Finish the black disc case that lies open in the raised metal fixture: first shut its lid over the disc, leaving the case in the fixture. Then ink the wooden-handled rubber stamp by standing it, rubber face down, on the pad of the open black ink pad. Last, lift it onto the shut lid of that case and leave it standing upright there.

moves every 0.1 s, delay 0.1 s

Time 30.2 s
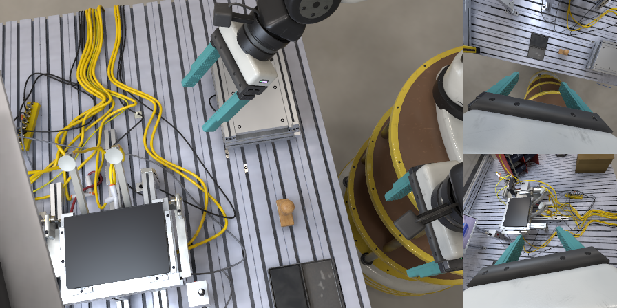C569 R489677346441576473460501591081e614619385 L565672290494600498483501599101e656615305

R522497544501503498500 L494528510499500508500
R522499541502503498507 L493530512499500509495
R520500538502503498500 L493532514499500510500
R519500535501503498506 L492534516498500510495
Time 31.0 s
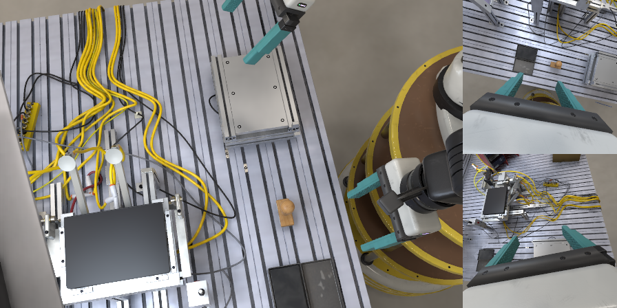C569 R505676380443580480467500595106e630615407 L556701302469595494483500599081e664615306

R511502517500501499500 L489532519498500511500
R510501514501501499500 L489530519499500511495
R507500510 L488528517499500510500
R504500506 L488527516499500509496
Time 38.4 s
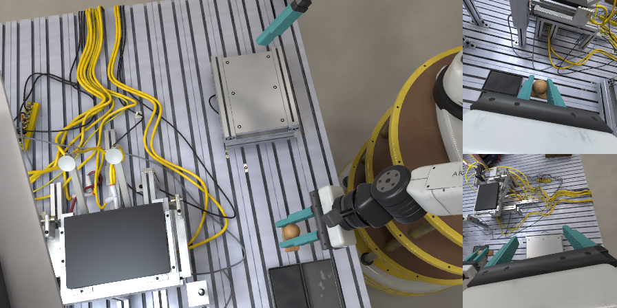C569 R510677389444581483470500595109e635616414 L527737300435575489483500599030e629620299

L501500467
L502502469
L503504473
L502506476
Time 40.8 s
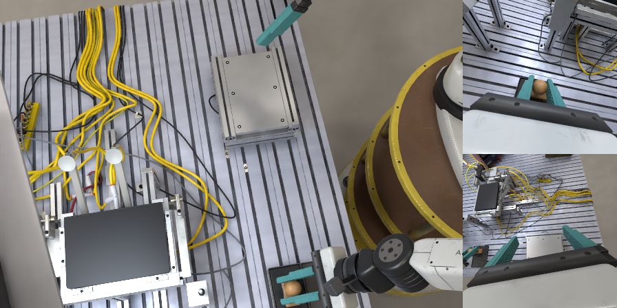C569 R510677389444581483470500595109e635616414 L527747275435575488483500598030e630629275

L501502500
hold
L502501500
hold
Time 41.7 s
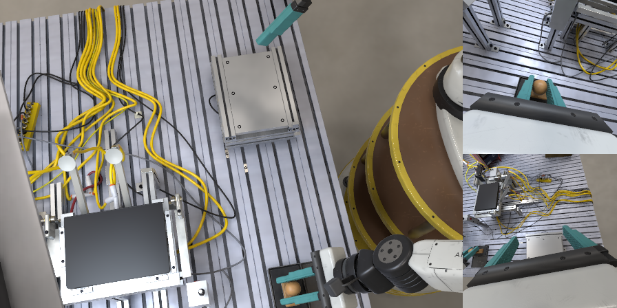C569 R510677389444581483470500595109e635616414 L527747275434575489483500598030e630630274

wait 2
L501501500
L501500501500500499514
L501500501500500500513
hold
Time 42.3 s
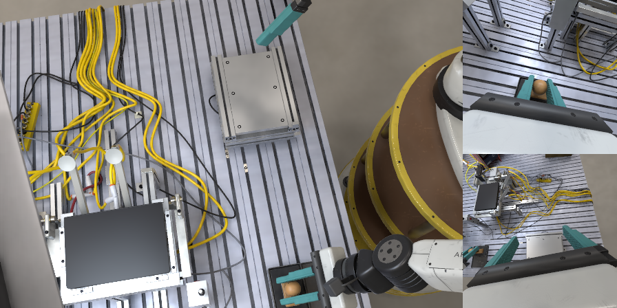C569 R510677389444581483470500595109e635616414 L527747275435575488483500598030e630630275

hold
L501499500
hold
hold
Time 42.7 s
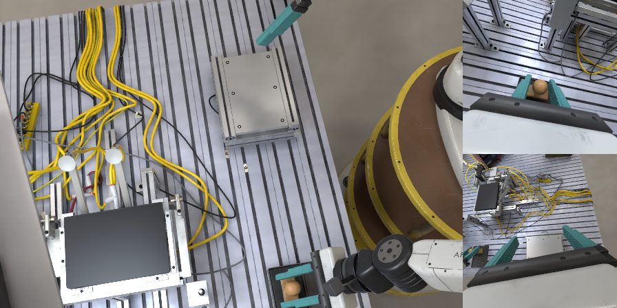C569 R510677389444581483470500595109e635616414 L527748275435575488483500598043e630630274

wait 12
L501499500500500500493
hold
hold
hold
hold
L501499501500500500493
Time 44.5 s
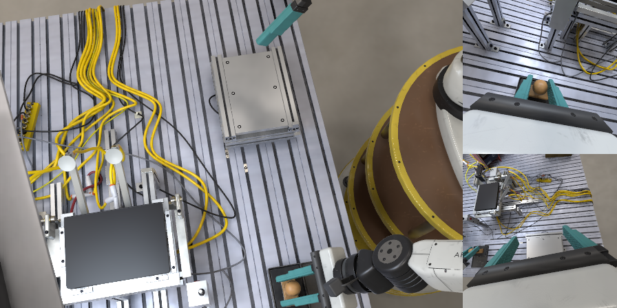C569 R510677389444581483470500595109e635616414 L527748275435575488483500598036e630630274

hold
L501499500500500500493
hold
L501499500500500500493
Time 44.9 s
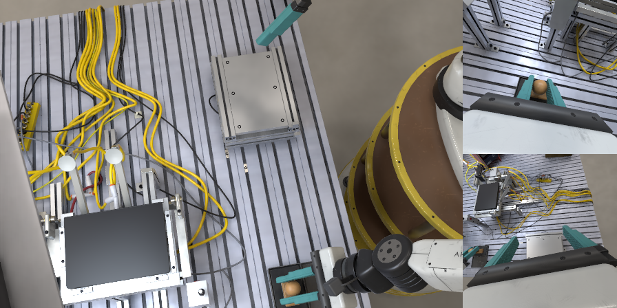C569 R510677389444581483470500595109e635616414 L527747275435575489483500598030e630630275

L501499500500500500504
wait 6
L501498501
L501495501
L501491500
L501487500
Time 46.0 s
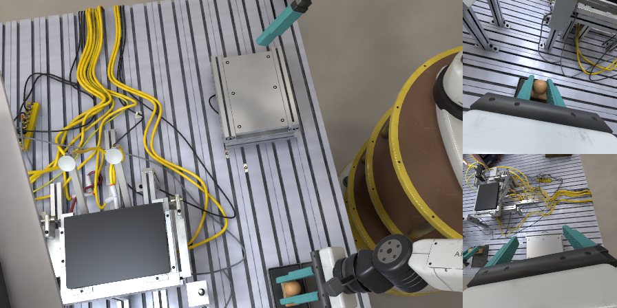C569 R510677389444581483470500595109e635616414 L527747275435575489483500598030e630629275

L501483501
L501480502
L501477501
L500475502
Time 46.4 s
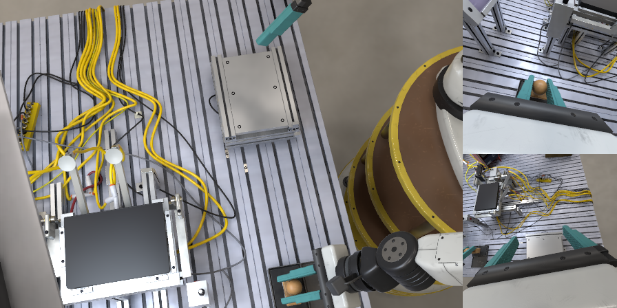C569 R510677389444581483470500595109e635616414 L527740275435575489483500598030e633625282

L500480502
L500487502
L500491501
L500491501499500500500
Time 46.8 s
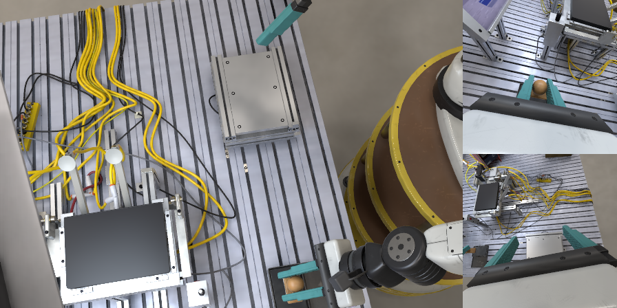C569 R510677389444581483470500595109e635616414 L527731276435575489483500599030e636621291

L500491501
L500491501e497496520
L500490502e496496522
L499487502e497496522
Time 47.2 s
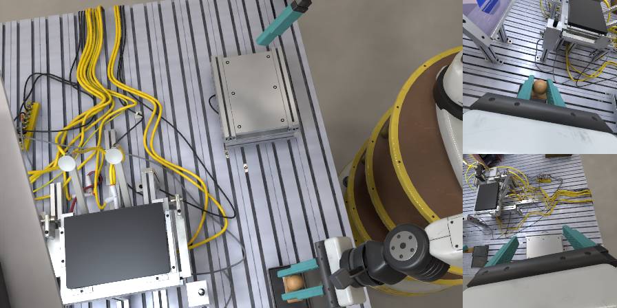C569 R510677389444581483470500595109e635616414 L526728276435575488483501599030e636619298

L499487502e499497518
L499487502e500498514
L499487501e500498512
L498487502
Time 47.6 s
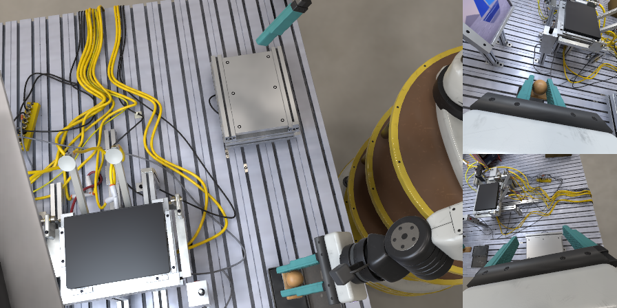C569 R510677389444581483470500595109e635616414 L525722277435575488483501599030e637617306

L495480504
L491472505
L487468506e496499523
L484469507e490501528
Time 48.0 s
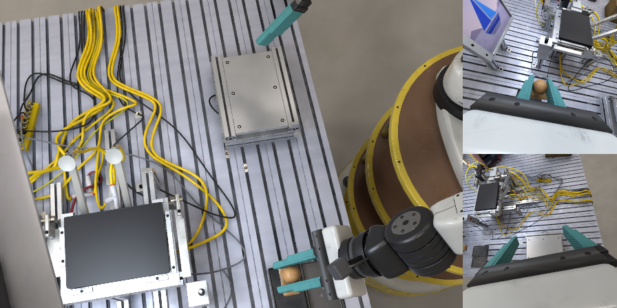C569 R510677389444581483470500595109e635616414 L523714279435575488483500599030e638616312

L480470509e485503532
L478471509e480506534
L474472510e475509534
L471474511e472511528
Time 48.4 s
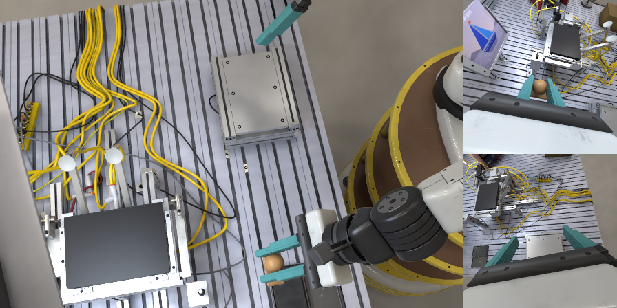C569 R510677389444581483470500595109e635616414 L514701282435575488483501598030e632617325

L467478510
L465482510
L463485510
L462487510
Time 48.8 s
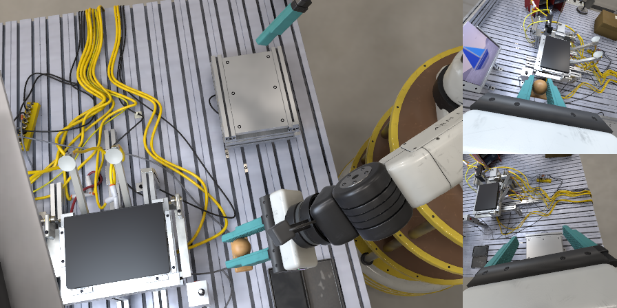C569 R510677389444581483470500595109e635616414 L499691286435575488483501598030e619623336

L461490509
L461493508
L462497507
L463500506
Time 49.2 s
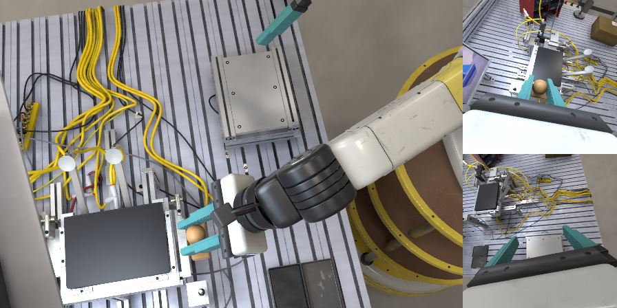C569 R510677389444581483470500595109e635616414 L481687290436575488483501598030e604632339

L464504505e468525491
L466507506
L470507504
L474508504
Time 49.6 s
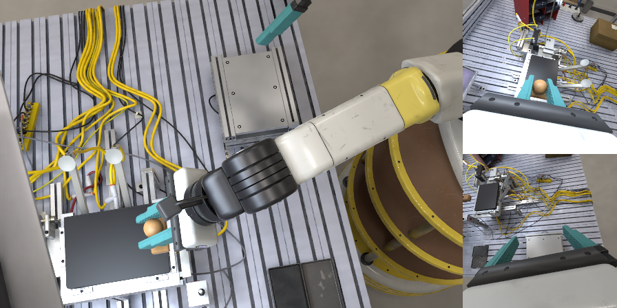C569 R510677389444581483470500595109e635616415 L464689293436575488483501598030e589643337

L477510502
L479511500
L482512499
L486512499
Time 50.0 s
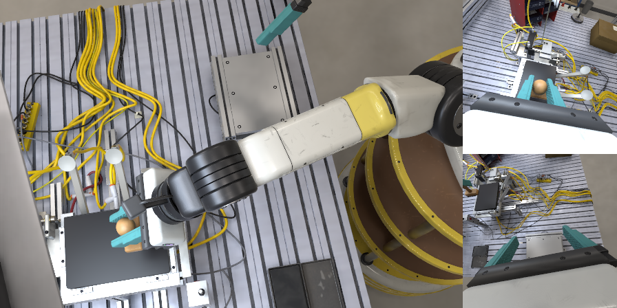C569 R510677389444581483470500595109e635616415 L453694294435575488483501598030e580653333

L489512500
L491511500
L494511499
L496511499
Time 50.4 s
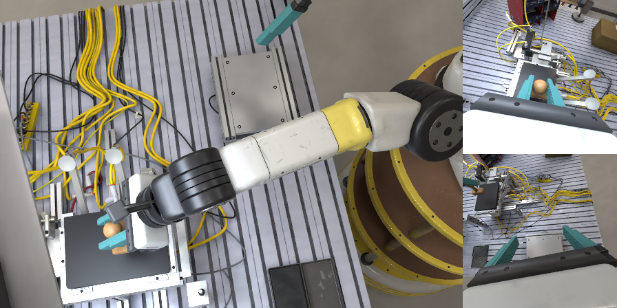C569 R510677389444581483470500595109e635616415 L447699294435575488483501598030e575660330

L497510499
L499508499
L500507499
L500507499
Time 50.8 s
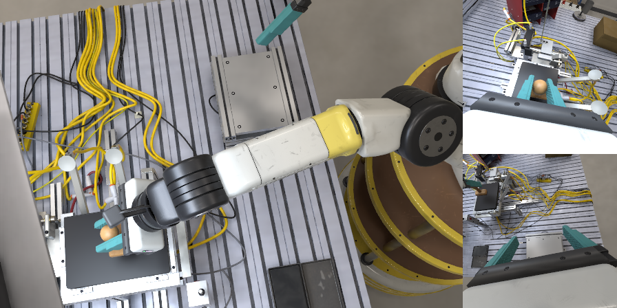C569 R510677389444581483470500595109e635616415 L445704293435575488483501598030e573663329

L501506499
L501504499
L501502500
L502501500
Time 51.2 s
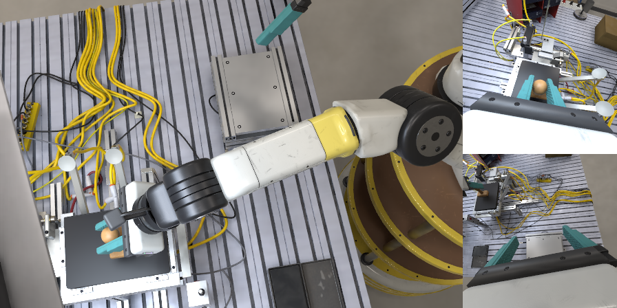C569 R510677389444581483470500595109e635616415 L444707293435575488483501598030e573664330

L502500500
hold
hold
L502500499
hold
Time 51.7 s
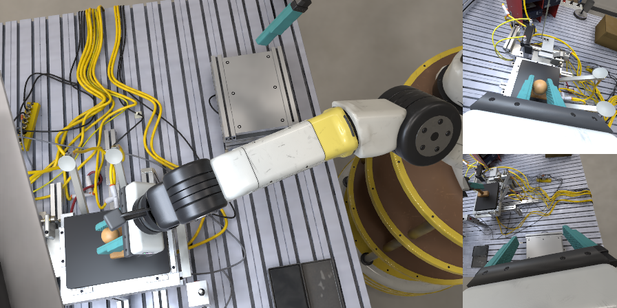C569 R510677389444581483470500595109e635616415 L444708293435575488483501598030e573664330

L502501500
L502502500
L502503500
L502503500
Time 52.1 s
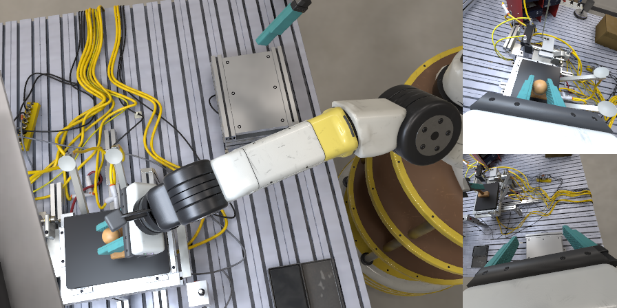C569 R510677389444581483470500595109e635616415 L444709293435575488483501598030e573664330

L502503500
L502502500
L502502500
L502502499
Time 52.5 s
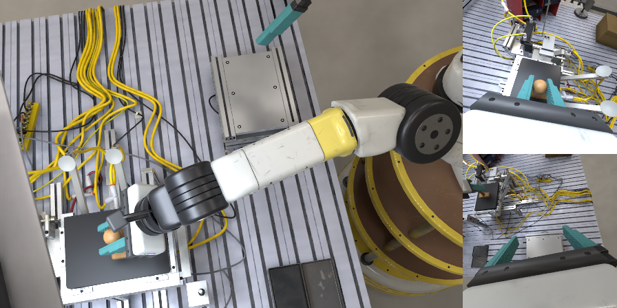C569 R510677389444581483470500595109e635616415 L444710293435575488483501598030e573664331

L501502499
L501501500
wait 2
L502501500500500500536
hold
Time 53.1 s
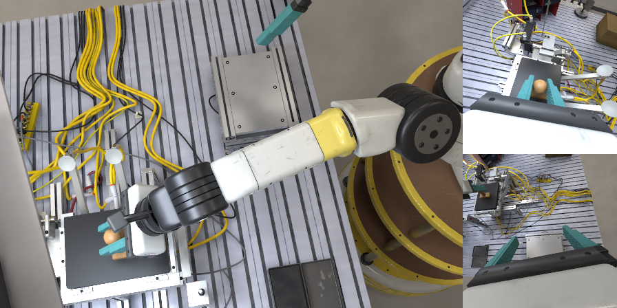C569 R510677389444581483470500595109e635616415 L444711293435575488483501598030e573664331

hold
hold
hold
hold
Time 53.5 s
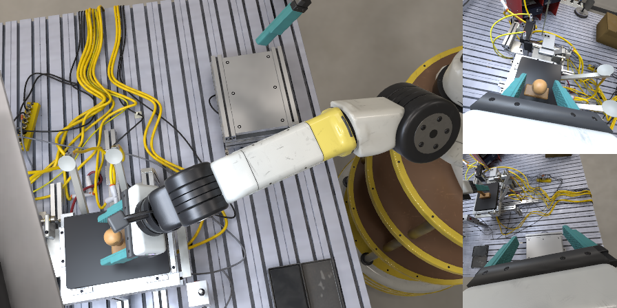C569 R510677389444581483470500595109e635616414 L444712293435575488483501599066e573664331

L502497499
L504496500
L507494500500500500503
L509491501
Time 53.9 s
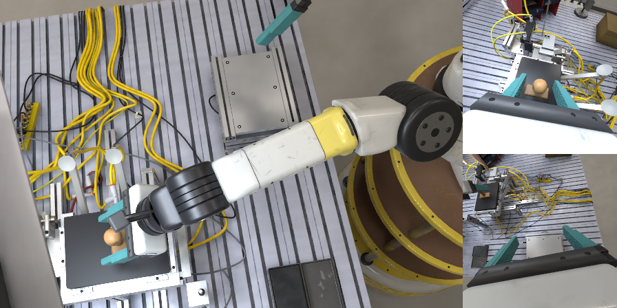C569 R510677389444581483470500595109e635616415 L445711294435575488483501598066e573663332

L512487500500500500507
L515484501
L518483501500500500511
L520482502
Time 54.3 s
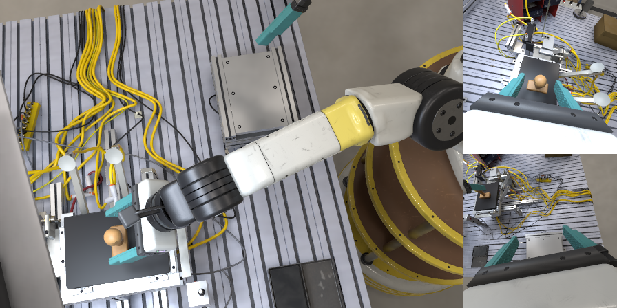C569 R510677389444581483470500595109e635616415 L450705294435575488483501599077e577658334

L523481502500500500505
L526480502e519478505
L527479501500500500506e521478503
L528479500
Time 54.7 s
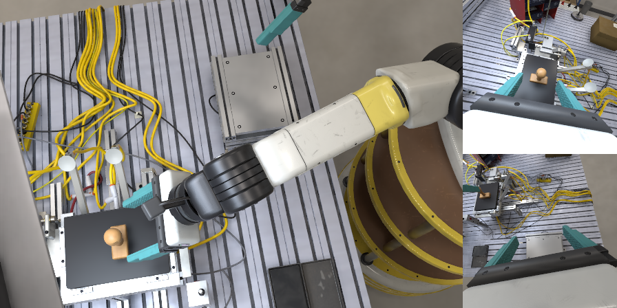C569 R510677389444581483470500595109e635616414 L460697295434575488483501599088e585648338

L528480499500500499505
L529481499
L530482499500500499505
L530481499
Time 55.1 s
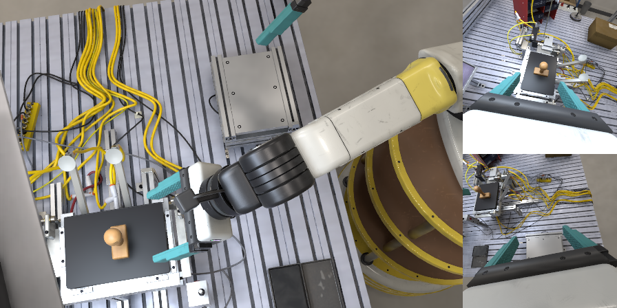C569 R510677389444581483470500595109e635616414 L472688295435575488483501599098e596638340

L530482499500499500505
L529485499
L526487499500500500503
L524488498
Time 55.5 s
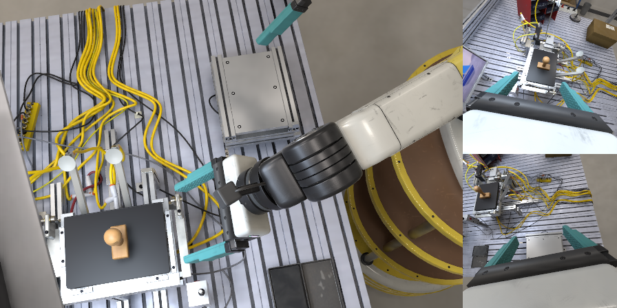C569 R510677389444581483470500595109e635616414 L485681295434575488483500598106e608630342

L521490498500500499503e513494503
L518492499e508498508
L515494499e505500508
L511495499e503500504
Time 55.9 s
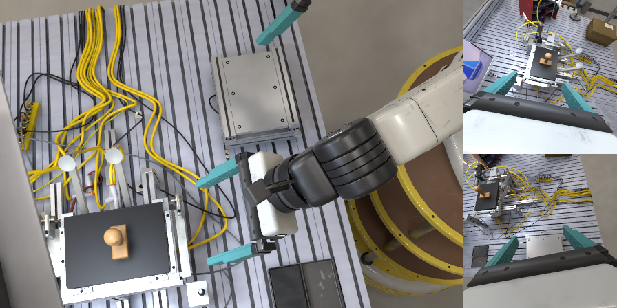C569 R510677389444581483470500595109e635616414 L493677295435575488483501599109e616626344

L506497499
hold
hold
hold
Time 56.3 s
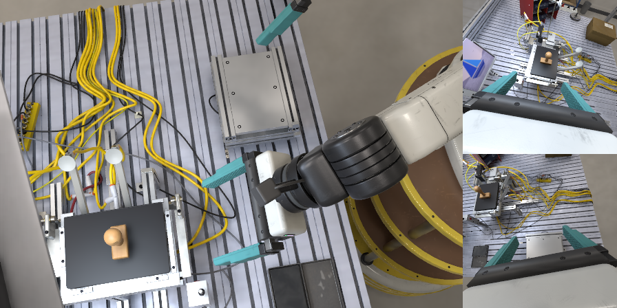C569 R510677389444581483470500595109e635616414 L495676295435575488483501599109e617626345

L502499500
hold
hold
hold
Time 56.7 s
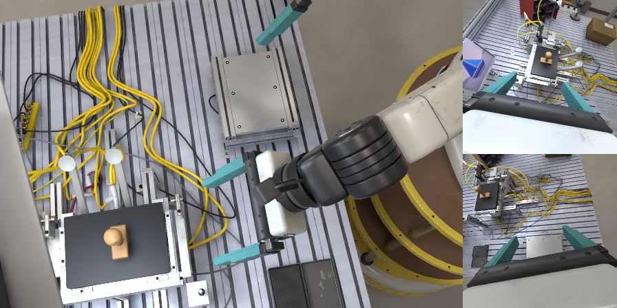C569 R510677389444581483470500595109e635616414 L495676295435575488483501599109e617626345

hold
hold
hold
hold
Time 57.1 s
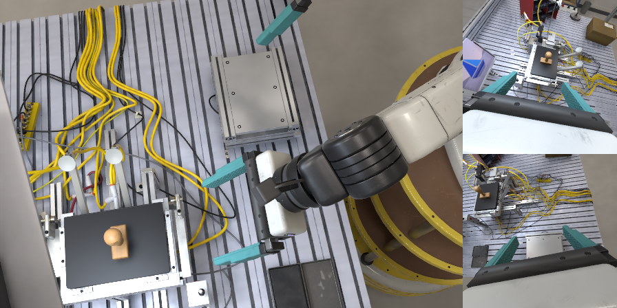C569 R510677389444581483470500595109e635616414 L495676295435575488483501599109e617626345

done
